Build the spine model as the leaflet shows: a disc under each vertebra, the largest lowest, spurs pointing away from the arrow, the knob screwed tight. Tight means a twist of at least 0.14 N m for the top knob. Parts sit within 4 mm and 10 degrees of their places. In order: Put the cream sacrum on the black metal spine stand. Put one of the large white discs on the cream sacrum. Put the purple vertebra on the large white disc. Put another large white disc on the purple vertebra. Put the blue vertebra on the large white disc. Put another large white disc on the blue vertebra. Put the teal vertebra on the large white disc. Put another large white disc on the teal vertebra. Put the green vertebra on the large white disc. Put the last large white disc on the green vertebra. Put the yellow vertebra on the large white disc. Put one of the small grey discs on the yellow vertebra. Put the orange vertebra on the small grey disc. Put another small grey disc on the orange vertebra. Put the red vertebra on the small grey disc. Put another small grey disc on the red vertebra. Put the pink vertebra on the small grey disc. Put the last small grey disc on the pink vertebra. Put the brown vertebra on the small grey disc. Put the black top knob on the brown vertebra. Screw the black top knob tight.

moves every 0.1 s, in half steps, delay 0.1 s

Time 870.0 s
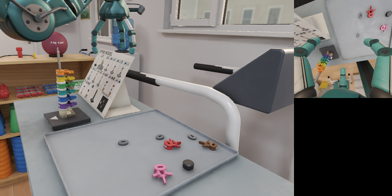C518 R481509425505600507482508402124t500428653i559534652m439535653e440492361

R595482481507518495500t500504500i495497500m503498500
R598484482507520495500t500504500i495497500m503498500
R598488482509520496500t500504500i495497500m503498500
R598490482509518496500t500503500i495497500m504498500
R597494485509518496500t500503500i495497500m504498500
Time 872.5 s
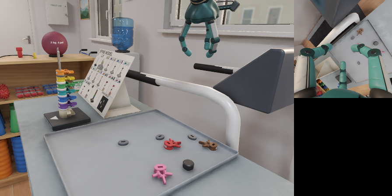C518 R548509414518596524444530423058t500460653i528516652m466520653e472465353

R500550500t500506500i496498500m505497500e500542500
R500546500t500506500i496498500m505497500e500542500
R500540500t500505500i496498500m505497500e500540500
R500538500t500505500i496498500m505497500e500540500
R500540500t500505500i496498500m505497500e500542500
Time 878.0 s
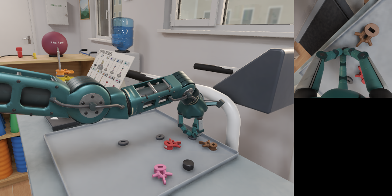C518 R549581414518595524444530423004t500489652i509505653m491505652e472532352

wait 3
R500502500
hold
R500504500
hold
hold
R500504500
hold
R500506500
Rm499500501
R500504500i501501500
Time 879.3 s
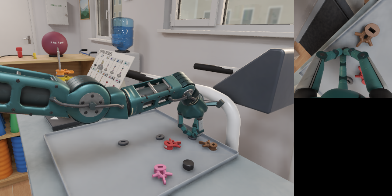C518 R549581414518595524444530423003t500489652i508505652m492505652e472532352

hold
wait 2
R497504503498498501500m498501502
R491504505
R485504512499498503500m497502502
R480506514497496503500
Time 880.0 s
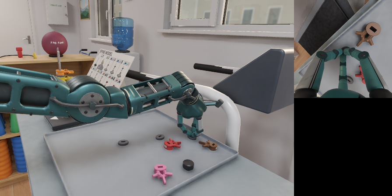C518 R548581414517596523445529422003t500489652i509505652m493504652e472532353

R477504517495496504500m496503502
R475504518495496504500
R475504518495496504500m495503502
R472504517494494502500m495503502
R472504515494494502500m494503503
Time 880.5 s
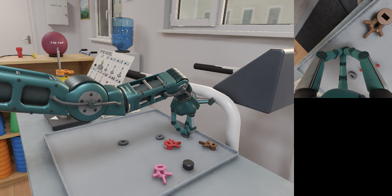C518 R542581418514597520447525419003t500489652i509505652m493504652e470532355

R473504514495496504500
R473504514495496504500m494504503
R473504514495496504500
R473506513495494504500
R472506511495494504500m494503503
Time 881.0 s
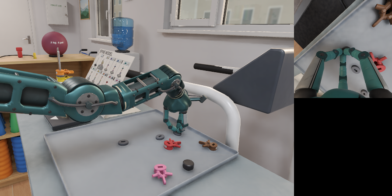C518 R535581422511598517450520416004t500489652i509505652m491505652e467534358

R472506511495496504500
R472504511495496504500
R471504509494496502500
R471506509494496502500
R469506510495494504500m494503503
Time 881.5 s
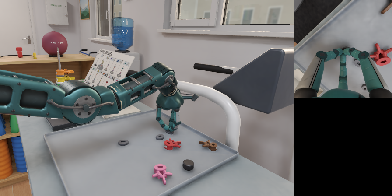C518 R529581424508599514453516413004t500489652i509505652m491505652e465536360

R471506507495494504500
R471504507495496504500
R471504507494496502500
R469506508494496502500
R470506505495496504500
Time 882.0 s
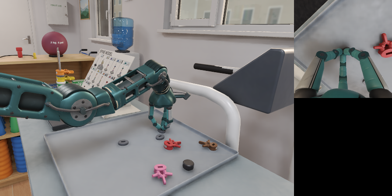C518 R520581426505599509456511411005t500489652i509505652m491505653e462539362

R470504505495494504500
R469504503494494502500
R469504503496496501500
R469504503498496501500
R467504502498496501500m496502502
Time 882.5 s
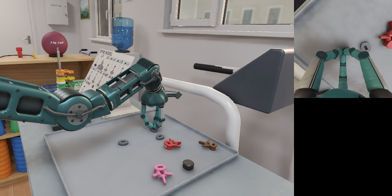C518 R513581427503600506460507409005t500489652i509505652m490506653e458543363

R467504502498496501500
R468504499501494502500
R470504499m497502502
R473504497500496500500
R478504500
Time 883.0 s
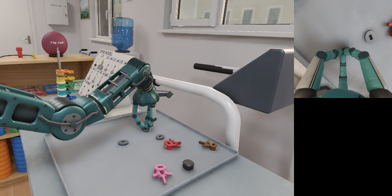C518 R505581427503600506464507407005t500489652i509505652m490506653e454549363

R485504499498498501500m497502501
R491504499
R496504500m497502501
hold
hold
hold
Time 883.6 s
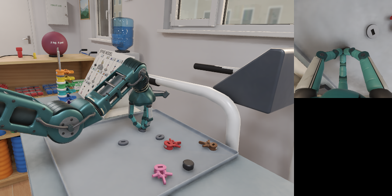C518 R502581427503600506465506407005t500489652i509505652m490506653e452551363

Rm498501501
R500500500
R501494502500494500500
R501490502500486500500
R502488499500478500500m501500500
R502490499499470498500m502499499
R500492500499464498500
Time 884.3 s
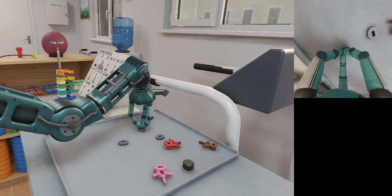C518 R502580427502600506473506404006t500489652i509505652m489507653e454549363

R499496498497464499500
R499496498496464500500
R499496498496464501500
R499496498496464501500
R499498498494468502500
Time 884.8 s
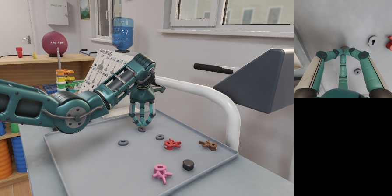C518 R502579426501600504506504400005t500489652i509505652m490506653e457544364

R499498498494474502500
R499498498496482501500
R499500498500490500500
hold
hold
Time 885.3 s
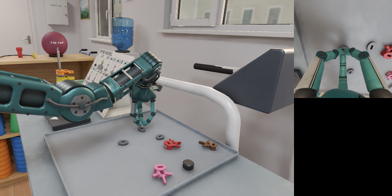C518 R502578426500600501527501404005t500489652i509505652m490506653e460538365

hold
Rt500497502i503502502m498501502
Rt500479506i518511506m482510506
Rt500453507i541524506m459524506
Rt500444502i555532500m446531500
Rt500451496i548528495m452528494
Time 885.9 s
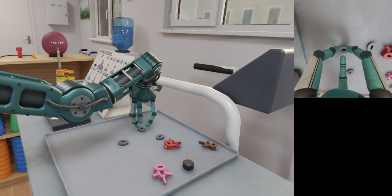C518 R502578426500600501527501404043t500469659i525514658m475514658e460538365

Rt500466492
hold
hold
Ri501501499
Rt500499500
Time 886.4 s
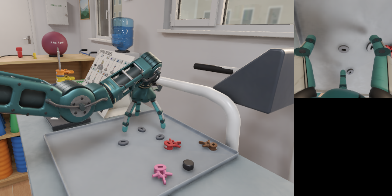C518 R502578426500600501527501404148t500415652i573542653m428542653e460538365

Rt500512500i496498499m504498500
R500502500t500514501i491495500m509495500
Rt500512500i490494500m510494500
R500504500498500501500t500508500i490494500m509495500
Ri491495500m509495500
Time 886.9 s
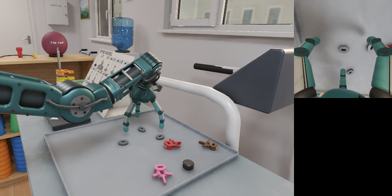C518 R502579426500600501527501404132t500427653i565537653m435537653e460538365

R500502500t500505500i491495500m510494500
R500504500t500505500i491495500m510494500
Rt500506500i491495500m510495500
R502502499t500507500i491495500m510494500
R502502499t500508500i490494500m510494500
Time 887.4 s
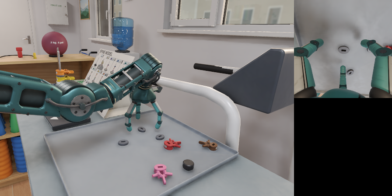C518 R502579426500600500527500404105t500436653i551530653m449529653e460538365

R500502500t500508499i490494499m510494499
R500502500t500508500i490494496m510494494
R500502500t500508500i490494491m510494490
R500502500500502500500t500509500i490494486m511494485
R500504500t500511495i490494487m510494489
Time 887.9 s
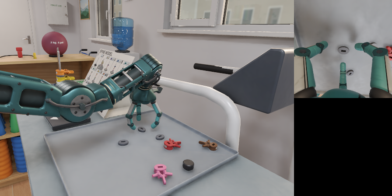C518 R502580426500600500527500404073t500448653i536521649m465520648e460538365

R500504500t500512491i490494492m509495493
Rt500511488i496498497m503498498
R500502500t500512488i497498499m503498499
R500504500t500510492i498499500m502499500
Rt500508496
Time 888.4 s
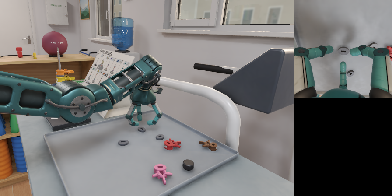C518 R502581426500600500526500403044t500466640i525514636m476514636e460538365

R500502500t500501503i495497498m505497498
Rt500493504i499499500m501500500
Rt500499499
Rt500505497i500500501
Rt500506497i501501501
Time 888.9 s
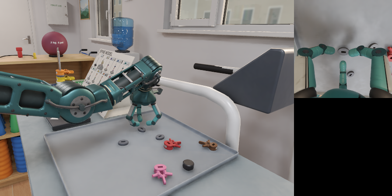C518 R502581426500600500526500403038t500468640i521512636m479512636e460538365

Ri501500500
hold
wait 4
R500502500
R500506500
R500514500
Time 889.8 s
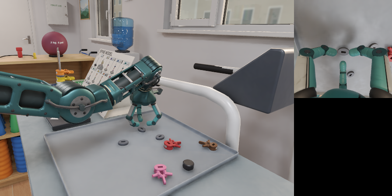C518 R502582426500600500526500403035t500474637i522513636m478513636e460538365

R500520500
R500524500
R500522500
R500516500
R500510500
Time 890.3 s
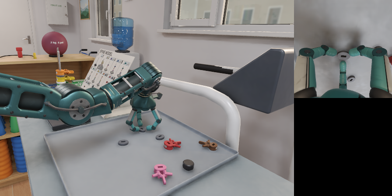C518 R502586426500600500526500403035t500474637i522513636m478513636e459540364

hold
hold
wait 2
R500502500
R500504500
hold
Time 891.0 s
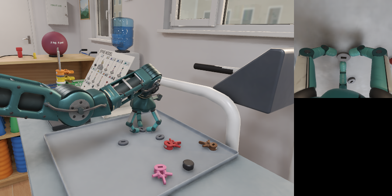C518 R502588426500600500526500403035t500474637i522513636m478513636e459540364

R499504498
Rt500501500
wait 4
Rt500505500i496498500m504498500
hold
hold
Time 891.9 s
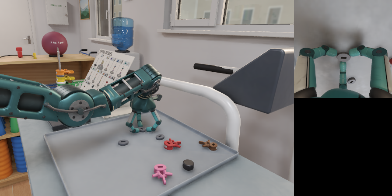C518 R502588426500600500526500403033t500476636i522513636m479512636e459541364

Rt500499500i499500500m501500500
Rt500500499i498499499m503499499
hold
R500502500
Ri498499499m502499499
hold
R500504500
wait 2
R500500500
R500494500e500490500
R501486502e501482502
